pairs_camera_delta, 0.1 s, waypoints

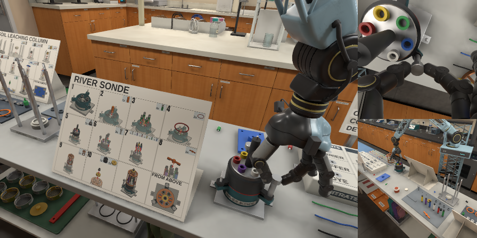R 229 134 485, -6 85 52, 100 7 -1, 19, tips 0 -22 175, 30 99 175, 0 20 178, -30 95 176. Base. Camera 480, 6 -86 -51

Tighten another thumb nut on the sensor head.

position x=+0 y=+0 z=-1 rotation rx=+0.0 ry=-0.4 rz=-0.3 grip=+1 thumb thumb_x=+0 thumb_y=-1 thumb_z=+0 index index_x=+0 index_y=-1 index_z=+0 middle middle_x=+0 middle_y=+1 middle_z=+0 ring ring_x=+0 ring_y=+0 ring_z=+0 | base forward=+0 left=+0 turn_left=+0.0
